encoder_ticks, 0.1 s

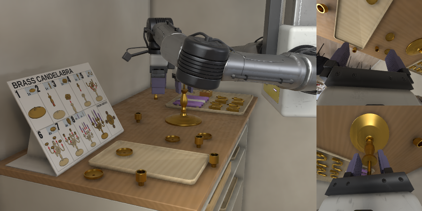R joints 75 60 -70 132 89 -100 -43, 383 -251 998, 0 0 -100, 92 40 0, 43. L joints 98 37 -83 111 101 -98 75, 466 130 1092, 0 0 -100, 0 -100 0, 94. Torso joints 304. Base. Camera 403 1200 1321, 6 -96 -26, -100 -6 1
2898,2730,1251,3551,3061,910,1563,43,3167,2465,1101,3308,3192,927,2905,94,304,0,0,2048

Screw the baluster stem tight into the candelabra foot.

2894,2730,1255,3553,3057,909,1212,43,3167,2465,1101,3308,3191,927,2905,94,304,0,0,2048
